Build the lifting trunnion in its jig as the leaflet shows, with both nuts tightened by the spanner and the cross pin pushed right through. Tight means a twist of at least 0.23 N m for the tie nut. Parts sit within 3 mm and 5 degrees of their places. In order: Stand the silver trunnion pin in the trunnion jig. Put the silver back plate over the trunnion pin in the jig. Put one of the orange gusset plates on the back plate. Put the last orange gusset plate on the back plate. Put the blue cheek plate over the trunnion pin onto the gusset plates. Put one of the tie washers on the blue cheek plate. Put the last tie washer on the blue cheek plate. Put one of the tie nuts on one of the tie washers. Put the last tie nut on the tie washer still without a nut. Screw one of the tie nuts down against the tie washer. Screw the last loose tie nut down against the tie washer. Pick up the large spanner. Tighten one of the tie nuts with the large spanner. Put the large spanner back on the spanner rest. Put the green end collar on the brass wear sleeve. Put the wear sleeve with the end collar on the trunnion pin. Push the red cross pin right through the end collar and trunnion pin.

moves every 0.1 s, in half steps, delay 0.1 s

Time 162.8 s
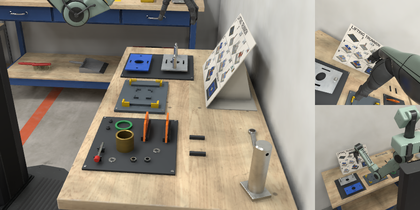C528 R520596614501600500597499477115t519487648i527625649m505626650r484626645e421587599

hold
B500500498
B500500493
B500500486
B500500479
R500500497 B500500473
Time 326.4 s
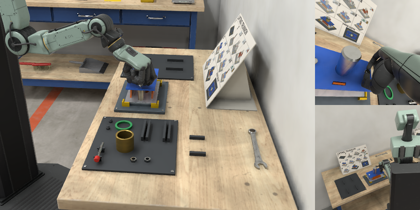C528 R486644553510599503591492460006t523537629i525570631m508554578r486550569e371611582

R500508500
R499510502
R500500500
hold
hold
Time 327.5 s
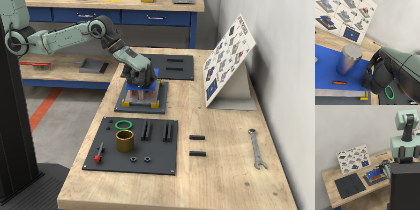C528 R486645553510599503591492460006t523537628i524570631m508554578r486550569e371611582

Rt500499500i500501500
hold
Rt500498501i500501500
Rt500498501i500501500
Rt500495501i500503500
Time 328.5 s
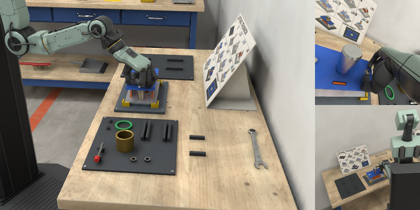C528 R486645553510599503591492460015t522531628i523579631m508552587r487549577e371611582

hold
Rr500500501
Rt500499501r500500501
R497502500
R497486500t499499501m500500501
R500470497500502500500i500501500
R510466488500506500500t500502500
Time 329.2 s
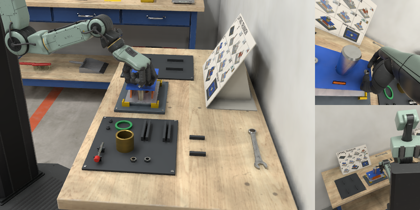C528 R486642553510599503591492459016t522530629i523579631m508552590r487548580e372611582

R523474475500512500500
R545488454500522500500
R563500435499530502500
R565508427499534502500
R556514425499536502500
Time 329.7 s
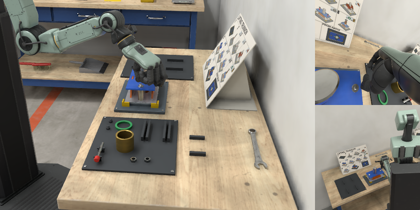C528 R498639539510600501580493440015t522532629i523580631m508552590r487548580e388608577

R549514424497536500500
R545512423497536500500
R532514423497536500500
R522518422497536500500
R512520425497538503500
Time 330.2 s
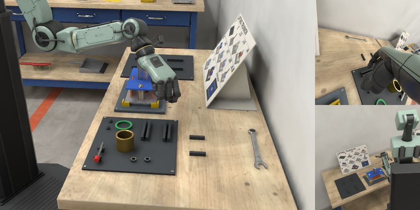C528 R509644518508600497555493417015t522532629i523580631m508552590r487548580e405601570

R504520426497538503500
R498518426497536500500
R493516427497536500500
R482518424499536502500
R474520422500536503500
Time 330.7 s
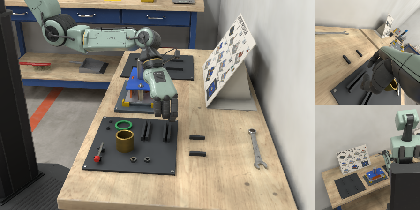C528 R508649497504600495523494403015t522532629i523580631m508552590r487548580e416594562

R461518424499536502500
R450516428499536502500
R442516432500536503500
R439516429500536503500
R439516432499534502500
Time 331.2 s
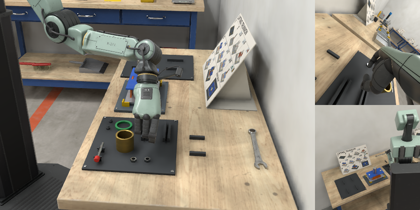C528 R494654477501600495489495401015t522532629i523580631m508552590r487548580e419588552

R440516438499532502500
R451516455500524503500
R466514472500514503500
R482508488499506502500
hold
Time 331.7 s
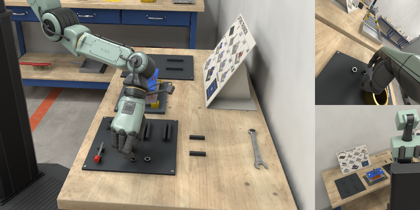C528 R483658466498600495470495405015t522532629i523580631m508552590r487548580e419585546

hold
R502500501500500500500
hold
R503504497
R502508494
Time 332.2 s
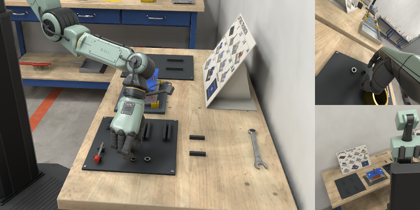C528 R483658466498600495470494405015t522532629i523580631m508552590r487548580e420585545

R502510494
R501512496
R501512498
R500512500
R500510500
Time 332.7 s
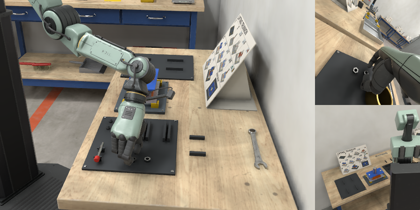C528 R483662465498600495470494405015t522532629i523580631m508552590r487548580e421583544

R501510498
R501510498
R500510500
R500512500
R500510500
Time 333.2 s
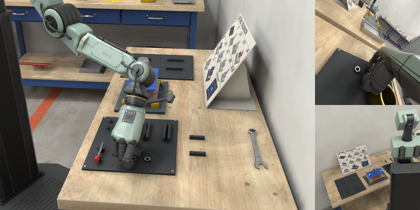C528 R484664464498600495470494405014t522533628i523579631m508552590r487548580e423581543

R499500502
Ri499501500
R500500500
hold
hold
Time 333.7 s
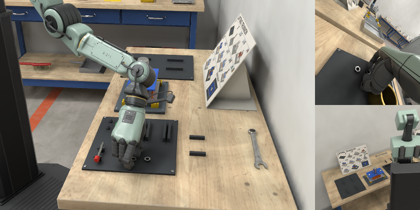C528 R484664465498600495470494405015t522533628i523580631m508552590r487548580e423581543

hold
Rt500502500i500497500
Rt500505500i501495500
Ri501495500
Ri501495500
Ri500495500
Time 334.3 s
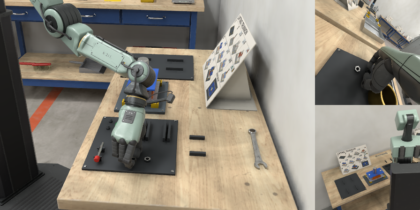C528 R484664465498600495470494405007t522537628i524575631m508552590r487548580e423581543

Rt500501500i500495500
Rt500502500i501495500
Rt500499499i500499499
R500502500t500502498i500498498m500500497r500500498
Rt501505498i501496497m500499496r500500496
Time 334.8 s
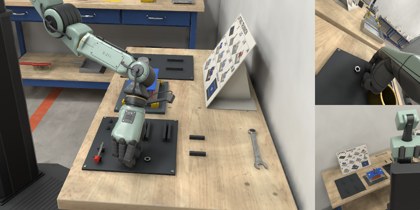C528 R484664465498600495470494405005t522537628i524571630m508553589r487548579e423581543

R500502500t501505498i501495498
R500502500t501506499i501494498m500500496r500500496
R500504500m500500496r500500497
Rt500506498m500500496r500500497
Ri501494498m500500496r500501497
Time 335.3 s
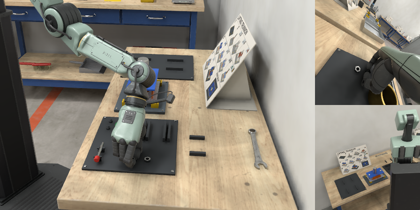C528 R484664464498600494470494405003t523539628i524570630m508552582r487548573e423581543

R500502500m500500496r500501497
hold
Ri501493497m500501497r500501497
hold
hold
